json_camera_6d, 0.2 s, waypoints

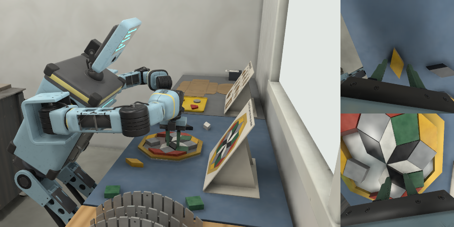R 12 131 1390, -1 94 33, 98 7 -18, 33. L -35 34 1714, -1 95 32, 85 18 -50, 52. Base. Camera 1464, 1 -95 -32
{"right": {"position": [0.012, 0.131, 1.390], "rotation": [0.199, -0.319, 0.927, 0.980, 0.075, -0.184], "gripper": 0.033}, "left": {"position": [-0.035, 0.034, 1.714], "rotation": [0.534, -0.267, 0.802, 0.845, 0.177, -0.504], "gripper": 0.052}, "base": [0.000, 0.000, 0.000]}

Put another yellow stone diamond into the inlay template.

{"right": {"position": [0.012, 0.131, 1.390], "rotation": [0.201, -0.320, 0.926, 0.980, 0.075, -0.187], "gripper": 0.024}, "left": {"position": [-0.035, 0.034, 1.715], "rotation": [0.537, -0.268, 0.800, 0.844, 0.179, -0.506], "gripper": 0.025}, "base": [0.001, 0.000, 0.000]}
